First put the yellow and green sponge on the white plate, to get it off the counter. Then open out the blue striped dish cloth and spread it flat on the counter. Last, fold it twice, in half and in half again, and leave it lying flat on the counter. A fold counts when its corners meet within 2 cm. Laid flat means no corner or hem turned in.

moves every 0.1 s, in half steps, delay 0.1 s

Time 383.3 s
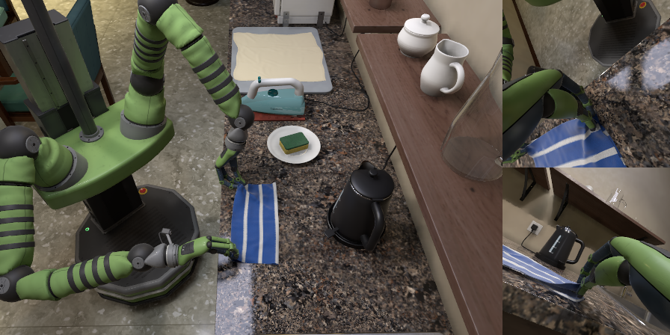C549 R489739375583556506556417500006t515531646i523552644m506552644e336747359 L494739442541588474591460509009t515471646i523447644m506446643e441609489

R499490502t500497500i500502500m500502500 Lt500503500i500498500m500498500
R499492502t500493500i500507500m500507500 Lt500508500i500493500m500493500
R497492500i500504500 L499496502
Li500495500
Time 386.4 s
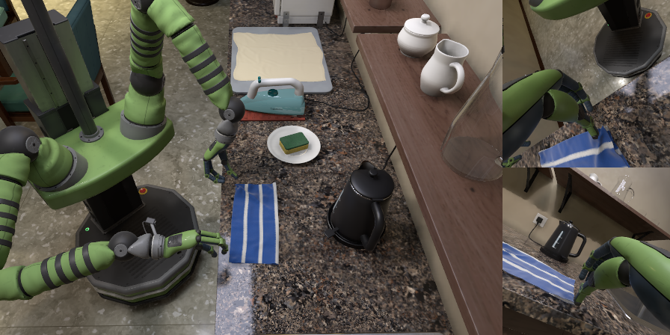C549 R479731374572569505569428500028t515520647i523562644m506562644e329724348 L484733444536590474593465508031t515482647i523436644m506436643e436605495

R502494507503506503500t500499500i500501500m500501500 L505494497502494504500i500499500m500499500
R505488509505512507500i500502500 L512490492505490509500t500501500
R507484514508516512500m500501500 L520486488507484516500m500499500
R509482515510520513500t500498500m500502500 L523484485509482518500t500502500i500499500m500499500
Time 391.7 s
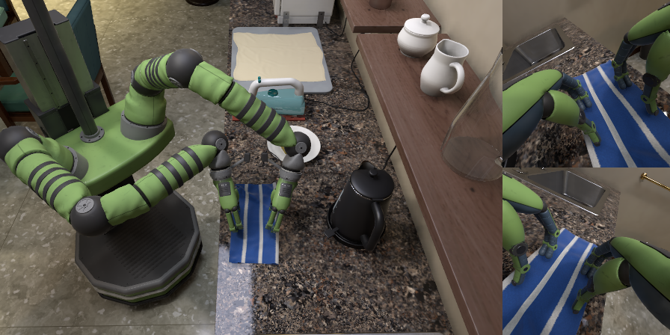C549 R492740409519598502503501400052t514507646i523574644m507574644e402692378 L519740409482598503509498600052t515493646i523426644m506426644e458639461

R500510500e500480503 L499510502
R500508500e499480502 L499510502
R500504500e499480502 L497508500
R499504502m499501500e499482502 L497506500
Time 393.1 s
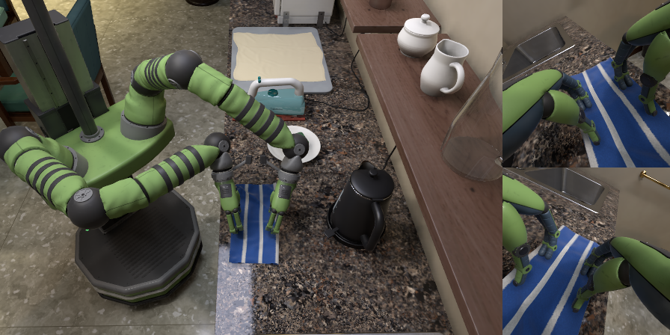C549 R493742409518598502502502400048t516509646i523572643m506574643e403685379 L519742408482598503509498600048t515491646i523429643m506427643e458640461

R498504493t500515501i499493498e494480498 L497504495t500485501i499508498m500505499
R498506490t500513501i500494499m500496500e494480498 L498506493503500500500t500487501i500506499m500505500
R498506490502500501500t500512500i500495499m500495499e494482498 L498506493t500488500i500505499m500505500
R496504492502500501500i500495500m500495499 L498504493503500500500t500491500i500504500m500505500
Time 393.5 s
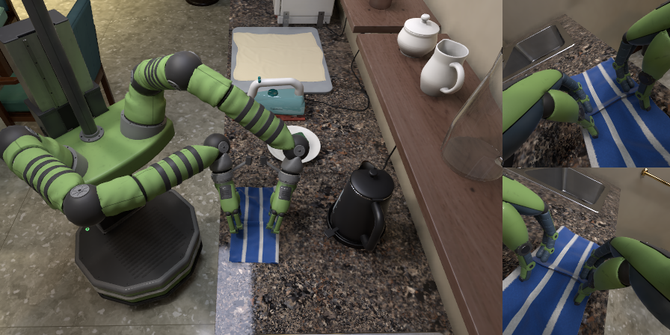C549 R493741408519598503502503400030t516520647i522563642m506568643e402681379 L519742408482598505509497600029t516480647i522439642m506434642e457640460

R496504492503500500500t500511500i500495500m500495500 L498504493t500492500i500503500m500505500
R496504492t499507500m500496500 L498504493t499496500i500502501
R495504491t499505500m500496501 L498502493t499497500i500501501
R496504492502500501500t499502500i500499501 L498502493501500498500t499501500i501498501m500500501
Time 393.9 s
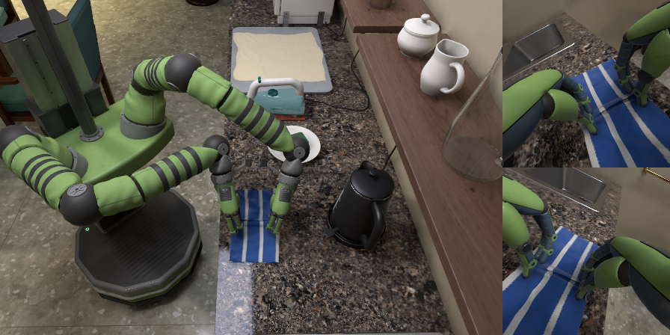C549 R493741407519598505502505400017t516528647i522557642m506562642e401680378 L519742406482598506508495600020t516476647i522443642m506439643e457641459

R496504492t499500499i500500501 L498502493t499502500i501497501
Rm500499500 L498504493t499502500i501497502
R495504493t500503500i500499500m500498500 L497504495500500500500t499500500i500498501
R497502495t500503500 L498502496t500493500i500502499m499500500
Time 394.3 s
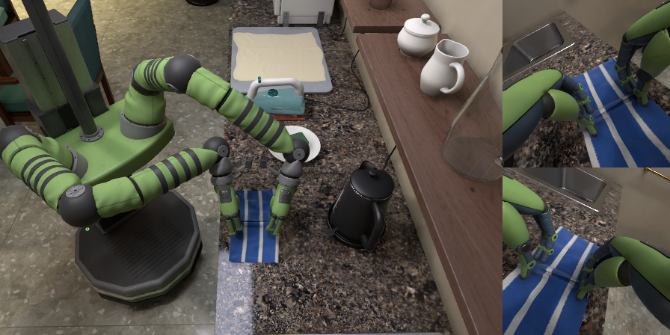C549 R493742406518598506502505400017t515526646i522557642m506559643e400680378 L519742405483598507508495600024t515479647i523440644m506440643e457642458

R495502493t500507500i500496500m500498500 L498502496t500487500i499506498m500502500
R495502493m500498500 L499504494t501484500i499508497m500503499
R495502493t500511500i500494499m500497500 L498504493t500486500i499507498m500504499
R497502495t500511500i499494499m500496500 L498504493t500488499i499506498m500505499
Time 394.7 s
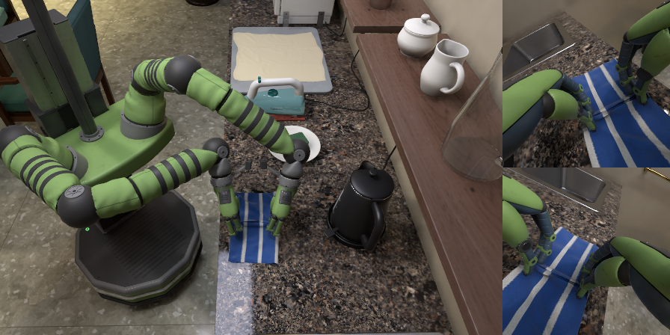C549 R492741405518598506502505400010t516530646i522554643m506556642e400679377 L519742404483598507508495600009t516469647i522447641m506443642e457642458

R498502496t500512499i499493498m500495499 Lt500490499i500505500
R499504494 L498504496t500490499m500504500
R499504494t500511499i499493498m500496499 L498504496t500489499i499506499m500504500
R498504493t500512499m500496499 L498504496t500488499i499507498m500505500
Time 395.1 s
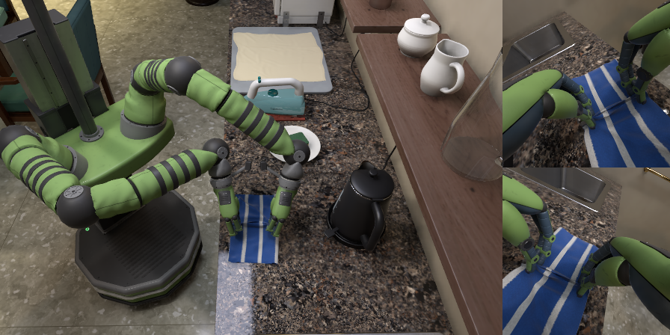C549 R492741404518598506502505400004t516533646i522551642m506554643e399679377 L519742404482598507508495600003t516466646i523449642m506446642e457643457

R498504493t500513499i499493498m500496499 L498504496
R498504493i499493497m500496499 L498504496
R497504495 Lm500503499
Rt500514499i499493497 Lt501486499i499506498
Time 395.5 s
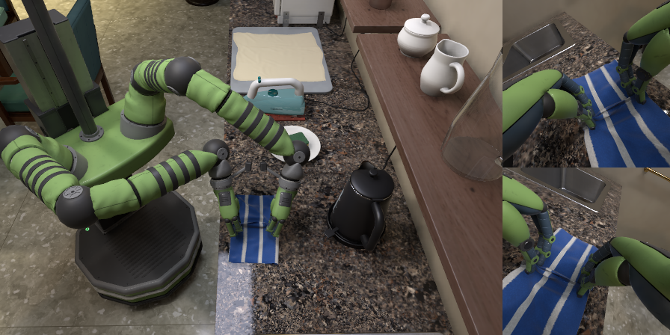C549 R492742403518598506502505400004t515533646i522550643m506552643e399679376 L519742403483598507508495600002t515467646i523450642m506449643e457643457

hold
hold
Rm499496499 Lm499503499
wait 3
R497504503t500513499 L498504506t500487499m500503499
R496502507t500507500i500497499m500499500 L498504509t500493500i499502500m500501500
R498502512t500497500i500504500m500503500 L497504510t500503500i500496501m500496501
R497502513t499495500i501504501 L498504512t500506500i501495501
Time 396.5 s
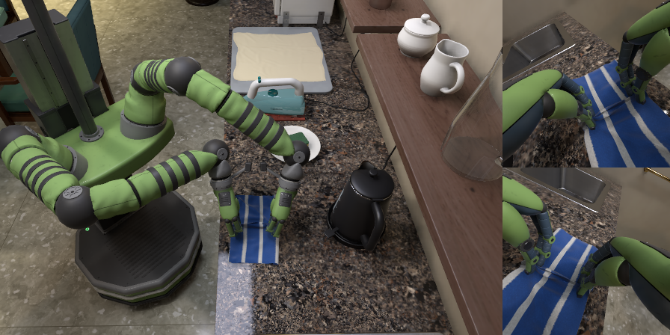C549 R492741403518598506502505400004t515533646i523550643m506552643e399679376 L519742403483598507508495600002t515467646i523450642m506449643e457643457

R498502512t499489500i500509501m501507500 L498504512t500512500i501491501m500492501
R498502512t499492500i500504501m501504501 L498504512t499509500i501496501m501496501
R498502512t500488500i500506500m501509501 L498504512t499513500i500494500m501491501
Rt500492500i500502500m500506501 L498504512t499508500i500498500m501494501
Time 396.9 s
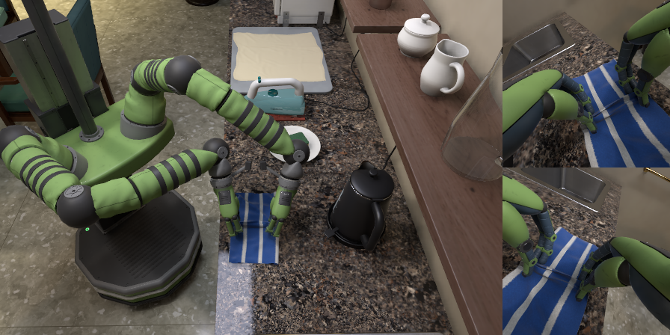C549 R492741404518598506502505400018t515525647i523558644m506557643e400679377 L519742404483598506508495600017t515475647i523442644m506443643e457642458

R498502509t500489500i500505500m500510501 L498502512t499512500i500494500m500489501
R498502509 L500502510i500497500
R498502509498500499500t500492499i500506500m500510501 L498504509t500509499i500495500m500489501
R498502509t500493499i500506500m500511501 L498504509499500502500t500508499i500495500m500490501
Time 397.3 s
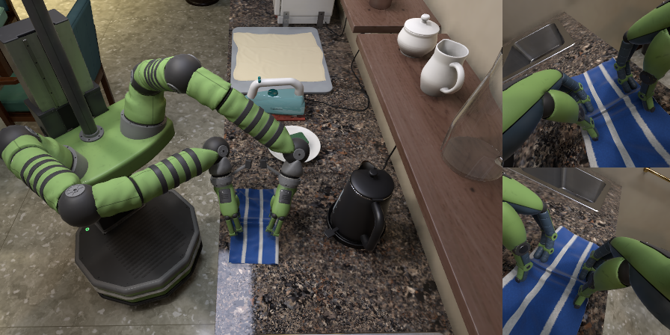C549 R492741406518598506502505400035t515514647i523563644m506564643e400679378 L519742405483598506508495600035t514486647i523437644m506435643e457641458

R498504509497500500500m499510502 L497504510497500500500i500495500m499490502
R500504510497500500500t500498500i500505500m499510502e507494511 L497502510t500506499i500494500m499489502
R500504510497500500500t500501500m499508502 L495502512497500500500
R498504509497500500500t500499500i500505500m500509502 L497502510t500504499i500495500m500490502
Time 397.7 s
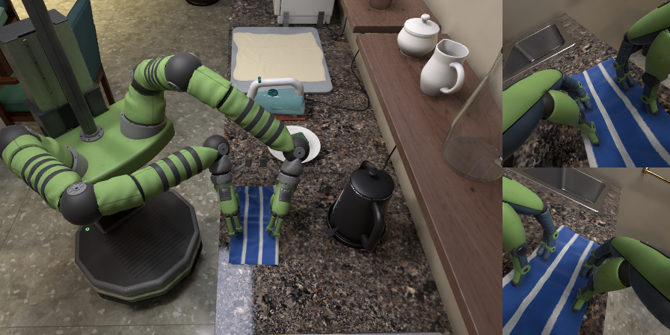C549 R493741407518598504502504400048t515508646i523569644m506572643e401679379 L519742407483598505508496600049t515494646i523431644m506428642e457641459

R498504509497500500500t500499500i500503500m500508502 L497504510497500500500
R498504509t500496500i500504500m500509502 L498504509t500504499i500502500m500492502
R498504509i500503500m500508502 L497504510t500501500i500502500m500497502
R498506506t500496499 L497504510t500499500i500499500m500500501
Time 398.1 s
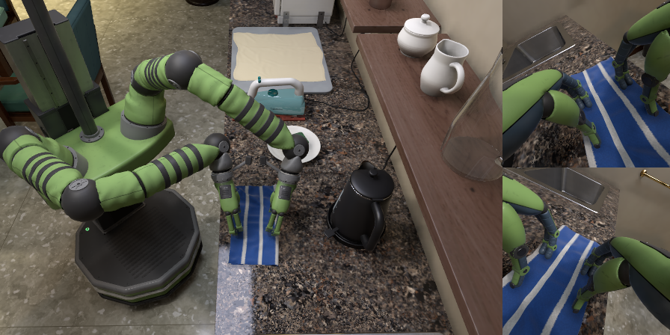C549 R493741408518598502502502400053t515508646i523574644m506578643e402677380 L519742408483598503508498600056t515496645i523427644m506422643e457640460

R499506504500500500500m500505502 Li500495500m500503501
Ri500499500 Lt500498500
Rt500504501i500496499m500500501
Rt500508502i500494499m500498500 Lm500502501
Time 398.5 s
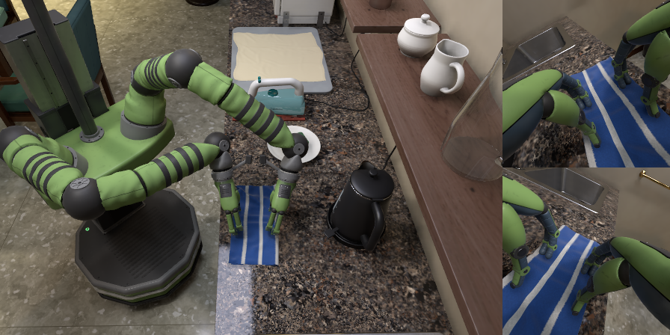C549 R493741409518598502502501400058t515505646i523576644m506580643e402677381 L519742409483598503508499600056t515495646i523425644m506423643e458639461

Rt500509502i500495499m500497500
Rt500507501
R497506500t500504500
hold
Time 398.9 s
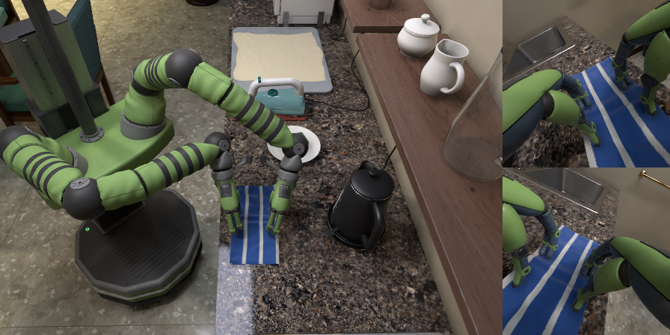C549 R493741409518598502502502400049t515510647i523570643m506578643e402677381 L519742409483598503508499600055t515494646i523424644m506424643e458639461

Rt500501500i500500501m500499501
R497504500
R497498500m500499501e500492503 L497498503
R497494503t500501500e501482506 L497492503t500501500
R497488503e499474507 L497488503
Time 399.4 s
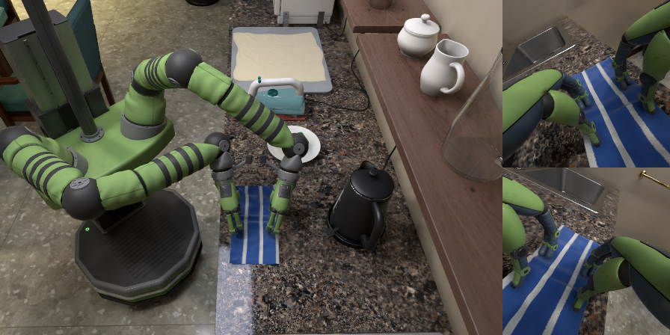C549 R493741409518598502502502400048t515510646i523570644m506577643e402677381 L519742409483598503508499600055t515494646i523424644m506424644e458639461

R499484502t500502500i500499500m500498500e498472506 L497484500t500497500i500504500m500504500
R497486500t500507501i500496499m500496499 L497486497t500495501i500505500m500505500
R495490496503500500500t500509501i500494499m500496499 L498490493503500500500t500492501i500508500m500506500
R495494496t500501500i500498500m500498500 L499494492m500505500
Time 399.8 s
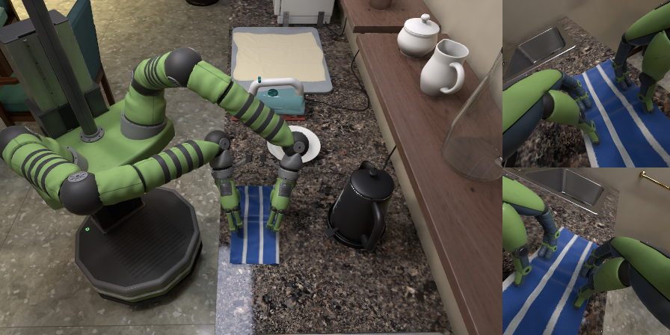C549 R493740409518598502502502400041t515515647i523567643m506574643e402673382 L519740409482598503508498600047t515491646i523428644m506429644e457638461

R494496495506500499500t500503500i500497501m500494501 L499498492506500499500t500493500i500507500m500508500
R495496496i500497501m500489501 L501498493t500490500i500505500m500506500
R495496496506500499500i500496500m500489500 L499498494506500499500t500491500i500505500m500506500
Rt500503500i500495500m500495500 Lt500495500i500505500m500505500
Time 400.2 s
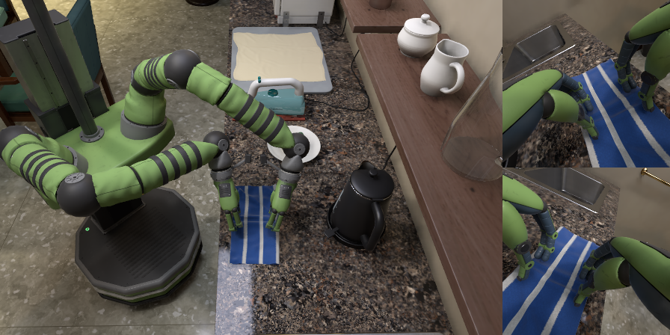C549 R492739409518598504502504400031t515518647i523563644m506565644e401672381 L519740408482598506508496600029t515481647i523436644m506437644e457639460

Rt500503500i500496500m500496500 Lt500499500i500502499m500502499
R497504500t500503499 L498502499t500494500i499505499m500503499
R497508500t500499500m500499500 L499506502t500498500i499501500m500501500
R497512500t500504500i500497499m500498499 L499508502t500494500i499504499m500502499
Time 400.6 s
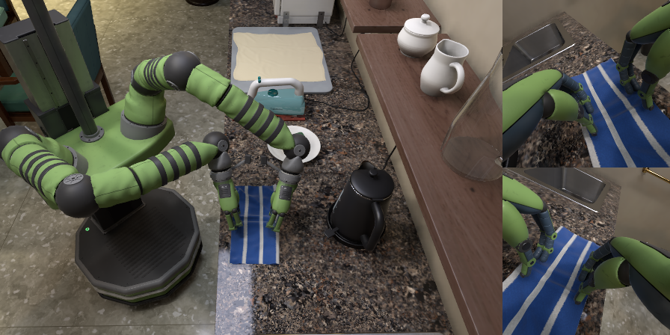C549 R492739408518598506502506400023t515521647i523559644m506560644e400672380 L519740407483598507508494599020t515475647i523441643m506441643e456640459

R497512500t500501500i500499500m501500500 L499510502t500502500i500500501m500500501
R497510500t500505500i500498499m500498499 L497510500
R497510500t500507500i499497499m500498499 L497510500m500500501
Rt500506500
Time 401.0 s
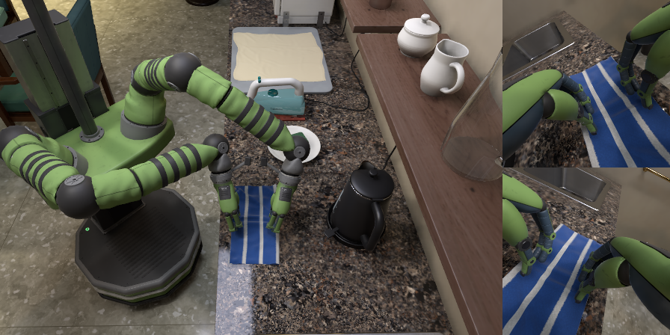C549 R492741408518598506502505400018t515524647i523557643m506558643e400673380 L519741407483598507508494599019t515476647i523441644m506442644e457641459

Rt500503500i500498500m500498500
Rt500501500m500499501
Lm500498501
Rt499500500
Li500501500m501499501
R498504499i500501501 L499504502t500498500i500502499
Rt499500500i500502501m500501501 Lt500494500i500504498m500501500
R498504496t500502500i500501500 L498504499t500488500i499507497m499503499
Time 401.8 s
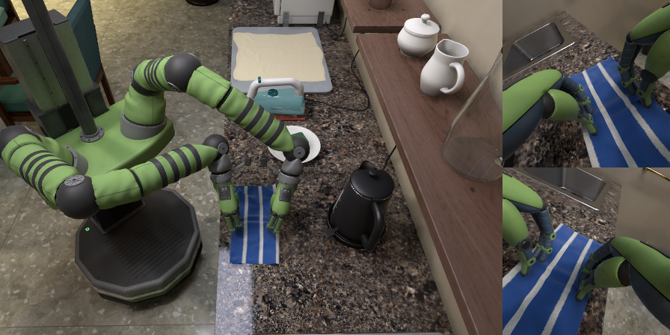C549 R492741408519598506502505400015t515526647i523554643m506556643e400673380 L519742407483598507508494600019t515476647i523442644m506443643e457641459

Rt500506500i500498499m500499500 Lt500485500i499508498m499504499
R497504495t500511500i499494498m500498500 L498504496t501486500i499507498m500504499
R497504495t500516499i499492497m500497499 L498504496t500488499i500505499m500504499
R499504494t500515499i499493497m500497499 L497504495t500490499i500504499m500504500
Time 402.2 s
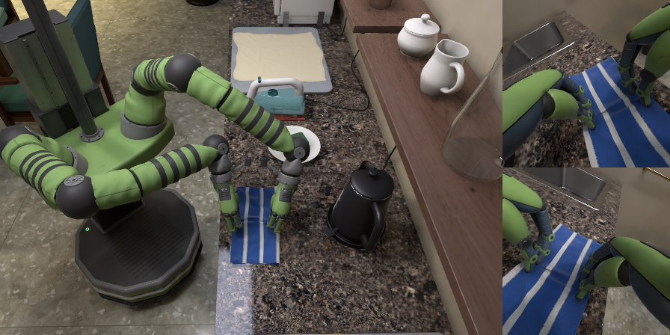C549 R492742408519598506502506400011t516528647i523553643m506555643e400674380 L519742407483598507508494599002t516466647i522451641m506447642e457641459

Rt500512499i499494498m500496499 L497504495t500493499m500504500
R498504496t500510499i500495500m500495500 L497504495t500493499i500504500m500504500
Rt500506499i500496500m500496500 Lt500495500
R497504497t500504500i500498501 L497504497t500496500i500502501m500502500
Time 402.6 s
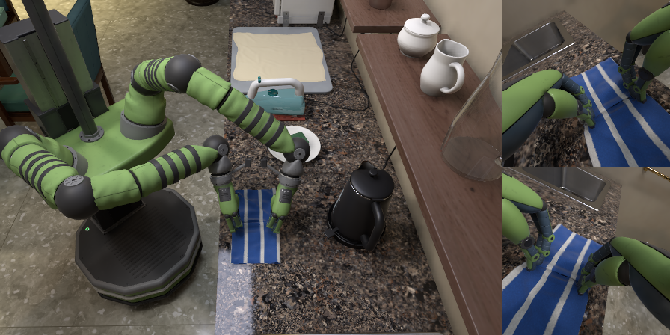C549 R492742407519598506502506400000t515537646i522547641m506551642e400674379 L519742406483598507508494599000t516464646i522453641m506450642e457642458

Rt500503500i500499501m500498500 Lt500498500i500500501
Rt500503500i500500501
R497504497t499500500i500502501m500500501 L497504497t499500500i500498501m500500501
Rt500497500i501504501m500501501 Lt499502500i501496501m500499501
Lt499502500
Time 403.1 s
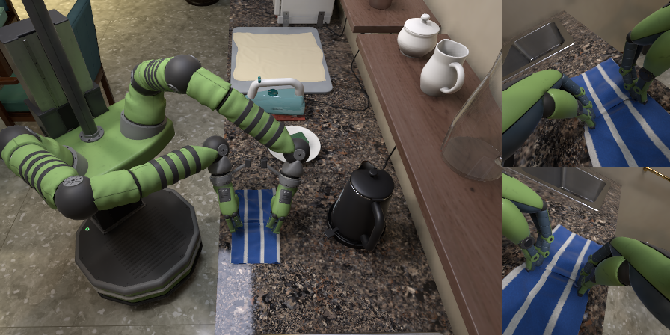C549 R492742407519598506502505400000t515535646i522547643m506549643e400673379 L519742405483598507508494599000t515466646i522454642m506451643e457642458

Rt499497500i501503501 Lt499502500i501496502m500498501
Li500498501
Rm500502501
Rt499498500m500502502 Lt499501499m500498501
